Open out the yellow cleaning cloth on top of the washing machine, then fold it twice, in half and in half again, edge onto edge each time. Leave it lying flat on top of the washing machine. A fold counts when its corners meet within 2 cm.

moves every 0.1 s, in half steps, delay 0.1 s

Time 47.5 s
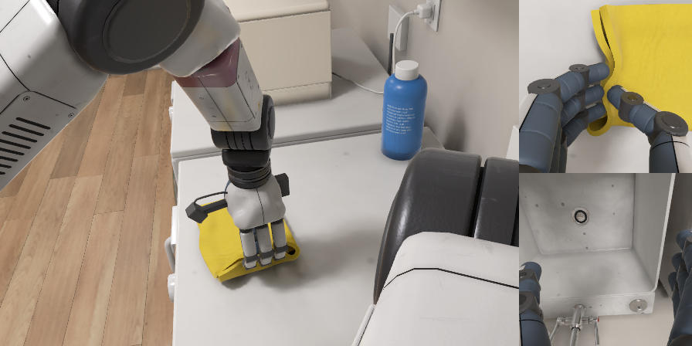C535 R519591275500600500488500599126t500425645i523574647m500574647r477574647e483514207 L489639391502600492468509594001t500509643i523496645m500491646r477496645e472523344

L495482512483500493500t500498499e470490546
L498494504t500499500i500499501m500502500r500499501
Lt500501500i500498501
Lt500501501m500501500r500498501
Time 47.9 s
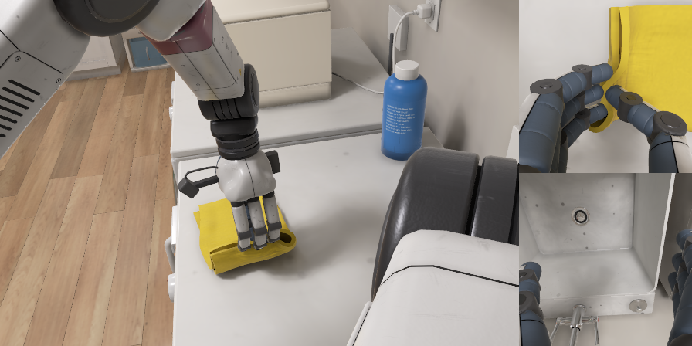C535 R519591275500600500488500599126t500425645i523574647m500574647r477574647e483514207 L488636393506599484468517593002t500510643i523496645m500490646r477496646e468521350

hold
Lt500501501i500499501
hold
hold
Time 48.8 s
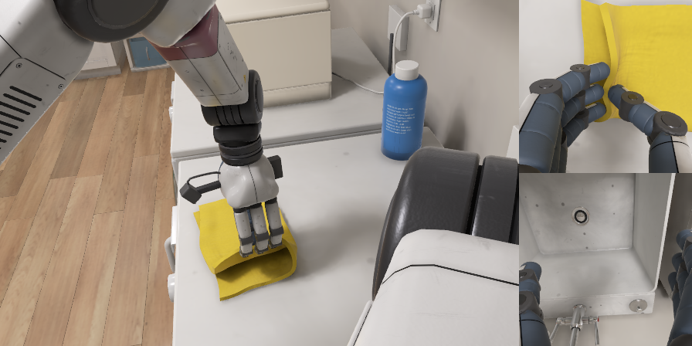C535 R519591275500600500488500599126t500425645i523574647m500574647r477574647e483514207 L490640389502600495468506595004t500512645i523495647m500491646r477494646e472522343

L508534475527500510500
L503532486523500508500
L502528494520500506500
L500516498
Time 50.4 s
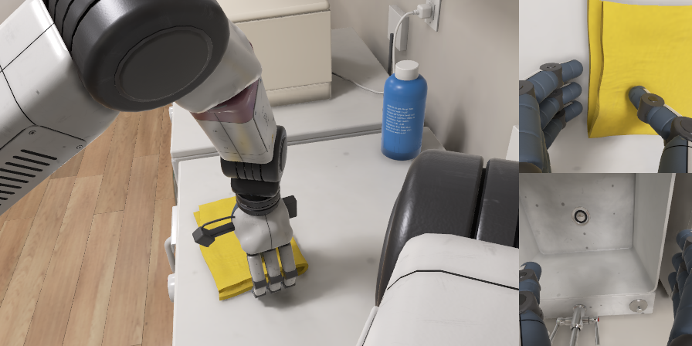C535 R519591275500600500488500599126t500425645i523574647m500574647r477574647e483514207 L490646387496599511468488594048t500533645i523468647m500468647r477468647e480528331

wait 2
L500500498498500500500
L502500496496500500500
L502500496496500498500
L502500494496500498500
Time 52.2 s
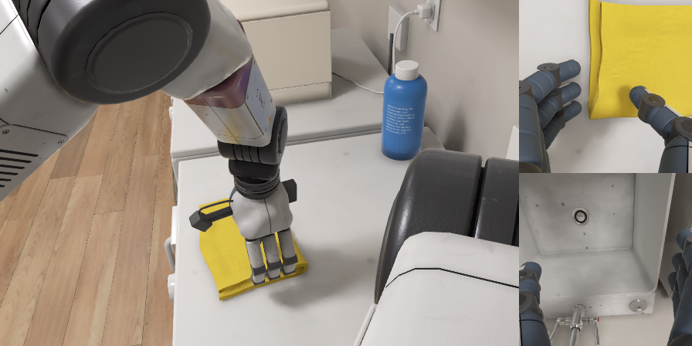C535 R519591275500600500488500599126t500425645i523574647m500574647r477574647e483514207 L490639386496599512468487594048t500533645i523468647m500468647r477468647e478524326

L496530502
L496534502498498500500
L498530500
L498524500
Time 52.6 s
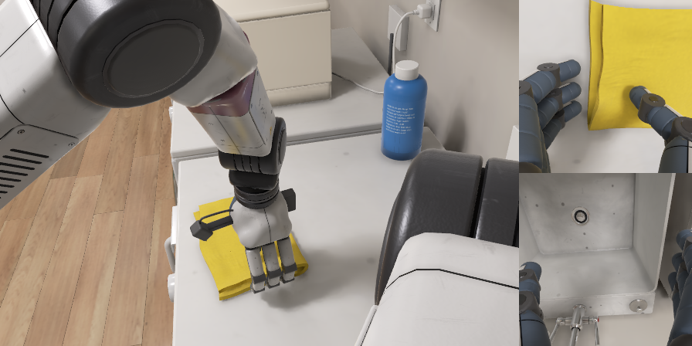C535 R519591275500600500488500599126t500425645i523574647m500574647r477574647e483514207 L490645386495599511467488593048t500533645i523468647m500468647r477468647e480527330

L500520500
hold
hold
hold
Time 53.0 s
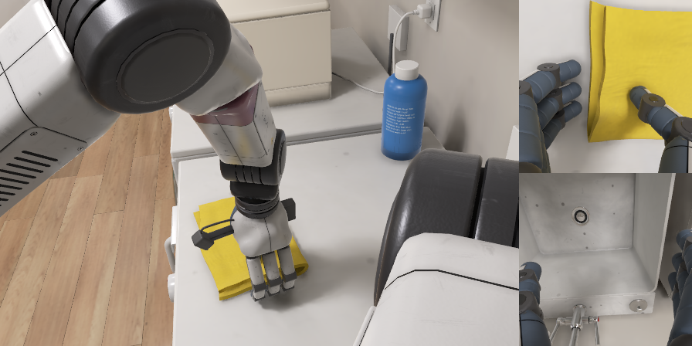C535 R519591275500600500488500599126t500425645i523574647m500574647r477574647e483514207 L490647386496599511467488594048t500534645i523468647m500468647r477469647e480528331

L498504506500500500500t500495500i500504500m500504500r500504500
L495506512i500505500m500505500r500505500
L495506514t500494500
L497504512504500500500t500494500i500505500m500505500r500505500
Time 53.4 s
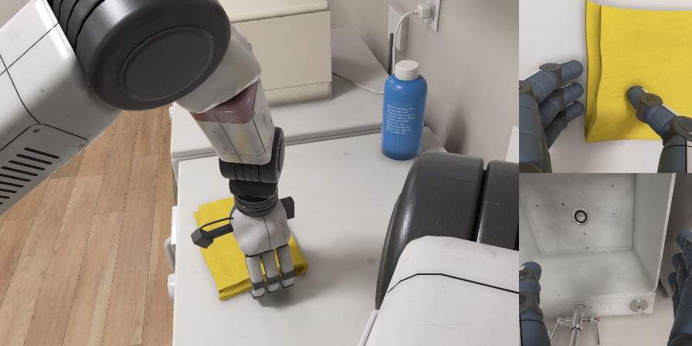C535 R519591275500600500488500599126t500425645i523574647m500574647r477574647e483514207 L489648388496599510466489594040t500529645i523471647m500472647r477472647e480529333

L497504510506500502500t500494500i500505500m500505500r500505500
L497504508506500502500t500494500i500505500m500505500r500505500
L495504508508500503500t500494500i500505500m500505500r500505500
L495504508508500503500t500494500i500505500m500505500r500505500
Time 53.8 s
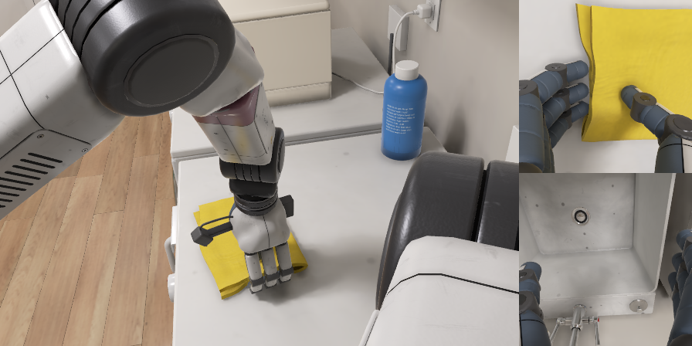C535 R519591275500600500488500599126t500425645i523574647m500574647r477574647e483514207 L489648389494599515467484593027t500522645i523477646m500478646r477478646e481530331

L497504508510500503500t500494499i500505500m500505500r500505500
L497504508510500503500t500494499i500504500m500505500r500505500
L496504506t500494499i500504500m500504500r500505500
L498502506t500495500i500504500m500504500r500504500
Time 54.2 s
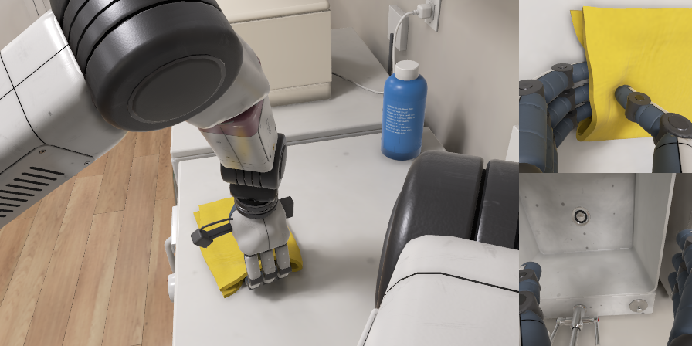C535 R519591275500600500488500599126t500425645i523574647m500574647r477574647e483514207 L488648390493598519467480592017t500517645i523481646m500483646r477483646e482531328

L498502506t500496500m500504500r500504500
L498500506498500500500t500496500i500504500m500504500r500505500
L495488512486500495500m500504500e481482543
L492476519475500490500t500497500i500504500m500505500e462466573
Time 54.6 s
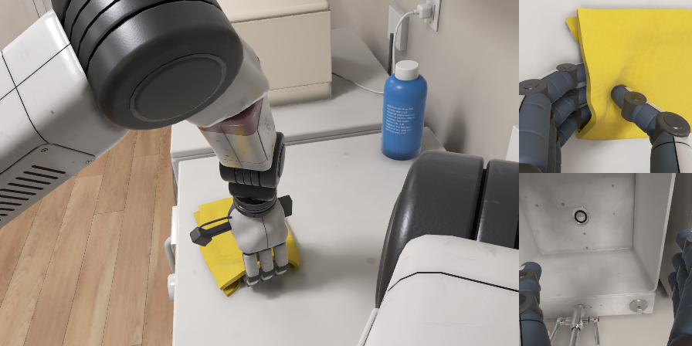C535 R519591275500600500488500599126t500425645i523574647m500574647r477574647e483514207 L488647392494599515466484593011t500514645i523485646m500486646r477488647e480529332

L492468523467500489500i500504500r500502500e455468583
L492462523467500489500i500504500e452472579
L492462521469500490500t500496498i500501500m500502499r500502499e454480571
L495464518471500490500t500491496i500502499m500504498r500505498
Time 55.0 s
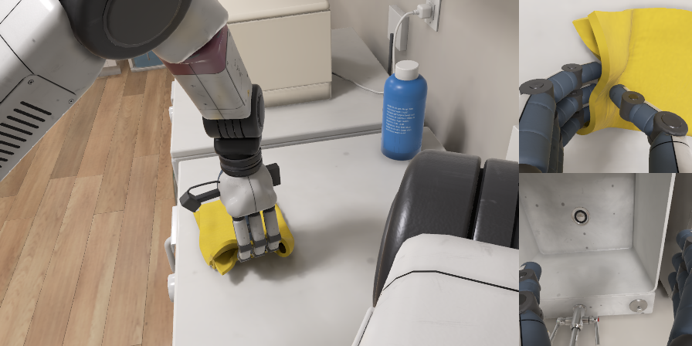C535 R519591275500600500488500599126t500425645i523574647m500574647r477574647e483514207 L486638396504599489466512593006t500512645i523489646m500488647r477490646e471523349

L495476512483500493500t500490496i500503499m500505498r500505498
hold
Li500502499
Lt500494498r500501500
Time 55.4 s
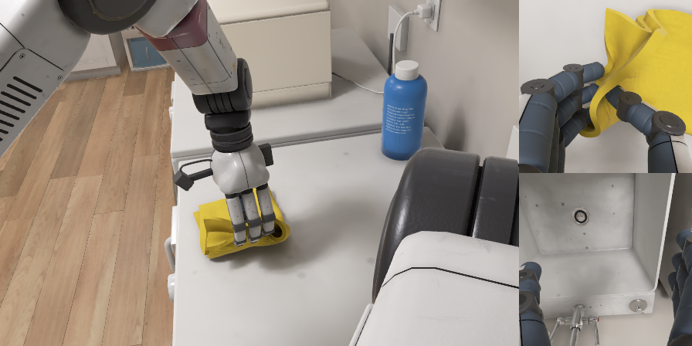C535 R519591275500600500488500599126t500425645i523574647m500574647r477574647e483514207 L486636397506599484467517593004t500509644i523490646m500487647r477493645e467522353

Lt500495498
Lt500496499i500501500m500505499
hold
Lt500497499i500501500m500504499r500500501
Li500501500
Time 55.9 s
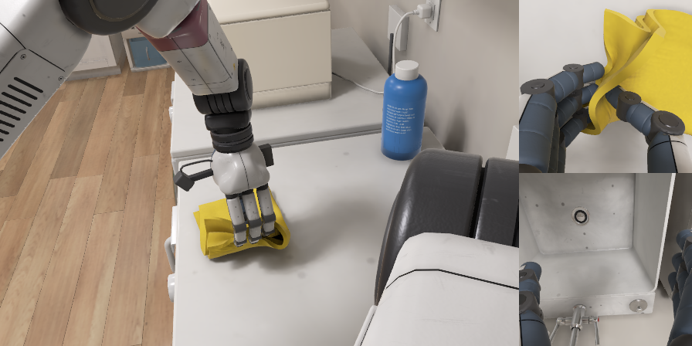C535 R519591275500600500488500599126t500425645i523574647m500574647r477574647e483514207 L486636397506599484467517593004t500509644i523490646m500487647r477493646e467522353

Lt500498499i500499500r500499500
Lt500499500r500499500
hold
Lm500503499
Lt500499500
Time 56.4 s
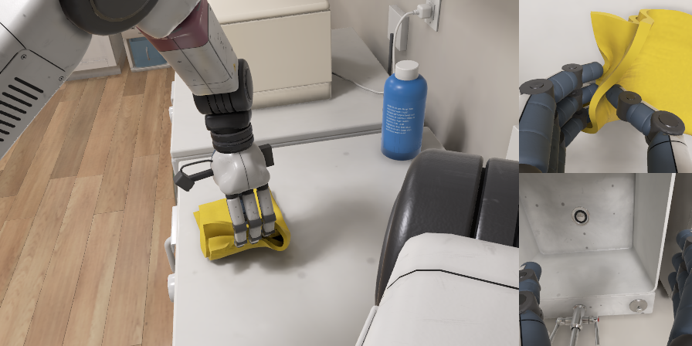C535 R519591275500600500488500599126t500425645i523574647m500574647r477574647e483514207 L486636397506599484467517593005t500510645i523488646m500488647r477493646e467522353

hold
hold
Lt500500499
hold
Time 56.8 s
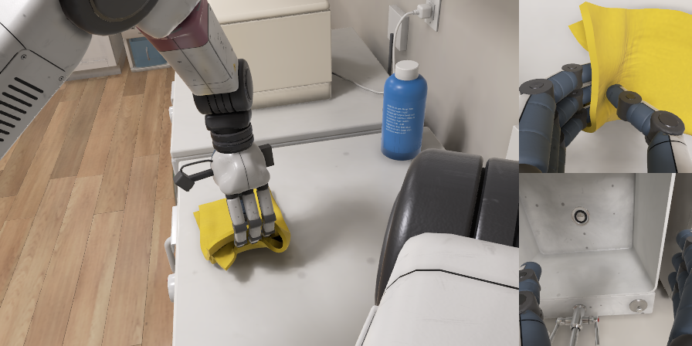C535 R519591275500600500488500599126t500425645i523574647m500574647r477574647e483514207 L486636397506599484467517593005t500510645i523488646m500488647r477493646e467522353

Lr500499501
Lt500499500
Lt500497499
Li500501500m500503499r500501499
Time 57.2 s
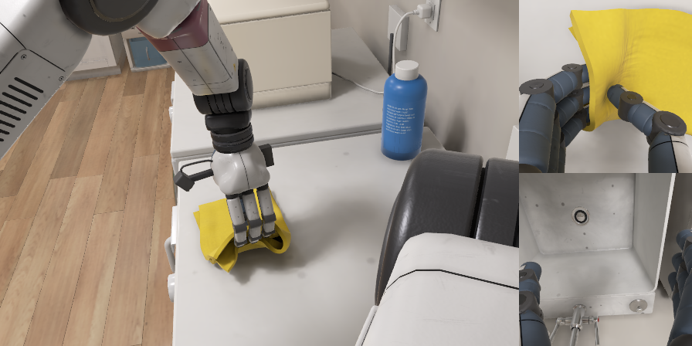C535 R519591275500600500488500599126t500425645i523574647m500574647r477574647e483514207 L486636397506599484467517593004t500510645i523489646m500488647r477492646e467522353

hold
Lm500502499
Lt500499500
Lr500499501
L500500500498500500500
L497494512488500495500i500499501
L492486525475500490500
L487484533465500487500
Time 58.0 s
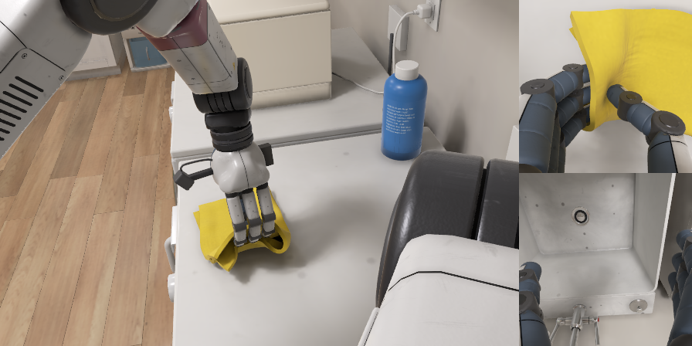C535 R519591275500600500488500599126t500425645i523574647m500574647r477574647e483514207 L486635399508597478467523591004t500510645i523489647m500489647r477492647e464523359

L487486537463500487500m500501500
L484494545467500487500
L480506555469500490500
L477522562473500490500
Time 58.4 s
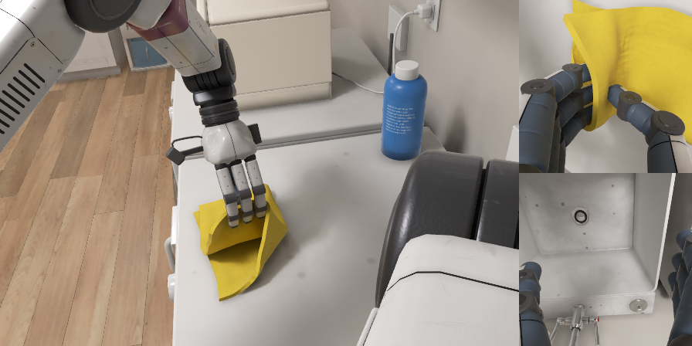C535 R519591275500600500488500599126t500425645i523574647m500574647r477574647e483514207 L483633407516587454471549582003t500510645i523488647m500489647r477492647e455533377

L477534566479500492500e460590577
Re500500500 L479534559485500493500e459586563
L482528549488498495500
L490518531492498495500
